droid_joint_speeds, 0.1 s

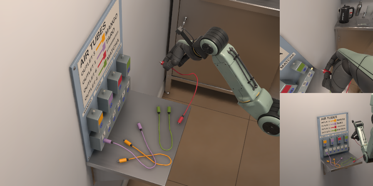R joints 11 19 119 -10 -102 86, 660 -117 235, 58 35 -74, 11 -93 -35, 0, tips 20 43 128, 24 68 132, 8 54 76, -14 52 67. Torso joints 731. Camera 421 879 1291, 20 -61 -77, -94 -33 1

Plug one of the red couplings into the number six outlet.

[0.21, 0.08, -0.59, 0.57, 0.02, 0.08, 1.00, 0.000, 0.000, 0.000, 0.000, 0.000, 0.000, 0.000, 0.000, 0.000, 0.000, 0.000, 0.000, 0.000]
